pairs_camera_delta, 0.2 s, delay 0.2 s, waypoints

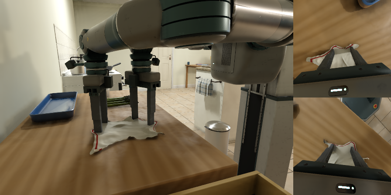R -15 74 618, 1 97 24, 70 16 -69, 70. L -150 87 576, 2 97 24, 0 -24 97, 67. Base. Camera 235, -2 -97 -24

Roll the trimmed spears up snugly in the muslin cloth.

R: position x=+4 y=+3 z=+5 rotation rx=+0.1 ry=+5.4 rz=+1.3 grip=+1 | L: position x=-4 y=+3 z=+3 rotation rx=+0.0 ry=-3.9 rz=-1.1 grip=+1
